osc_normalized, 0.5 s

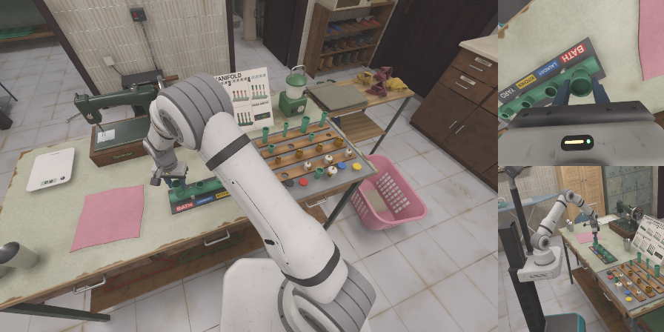R 456 435 105, -1 0 -100, 4 100 0, 40. Camera -1 151 805, 62 1 -78, 1 -100 0

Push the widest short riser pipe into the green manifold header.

[0.002, 0.000, -0.067, 0.000, 0.000, 0.000, 0.46]
